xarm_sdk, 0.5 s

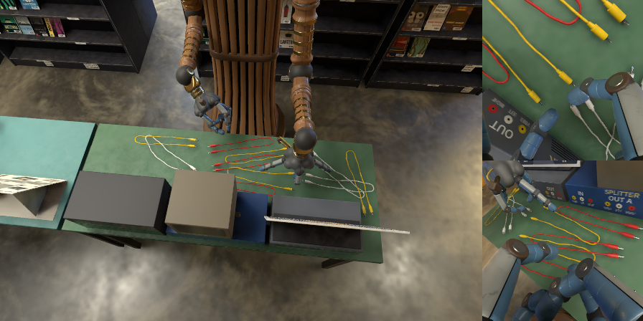R 450 -39 953, 60 63 -50, -1 -62 -79, 27, tips 0 -22 178, -26 0 114, 0 25 179, -34 0 132. L 593 284 867, 3 1 -100, -100 -6 -3, 25, tips 0 23 163, 146 0 157, 0 -22 163, -146 0 157. Base. Camera 1098 121 2061, -41 -6 -91, -9 100 -3
right.set_servo_cartesian([450.5, -38.8, 953.3, -122.4, -21.3, -30.5])
right.set_gripper_position(119)
right.move_thumb(0.0, -22.1, 177.7)
right.move_index(-25.5, 0.1, 113.7)
right.move_middle(-0.1, 24.8, 179.1)
right.move_ring(-33.8, -0.3, 131.9)
left.set_servo_cartesian([592.8, 284.1, 867.2, -178.5, 0.5, -86.6])
left.set_gripper_position(110)
left.move_thumb(0.0, 22.5, 162.9)
left.move_index(146.0, 0.1, 157.3)
left.move_middle(-0.1, -22.4, 162.7)
left.move_ring(-146.0, 0.0, 157.5)
base.move(0.0, 0.0, 0.0)

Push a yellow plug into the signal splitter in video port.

right.set_servo_cartesian([450.4, -38.9, 953.4, -122.4, -21.3, -30.5])
right.set_gripper_position(120)
right.move_thumb(0.0, -22.1, 177.6)
right.move_index(-25.6, 0.1, 113.6)
right.move_middle(-0.1, 24.4, 179.1)
right.move_ring(-34.1, 0.5, 132.7)
left.set_servo_cartesian([583.4, 279.6, 859.8, -179.5, 0.0, -86.7])
left.move_thumb(0.0, 22.4, 162.9)
left.move_index(146.2, 0.1, 157.0)
left.move_middle(-0.1, -22.6, 162.4)
left.move_ring(-146.3, 0.0, 157.2)
base.move(-0.1, 0.0, 0.0)
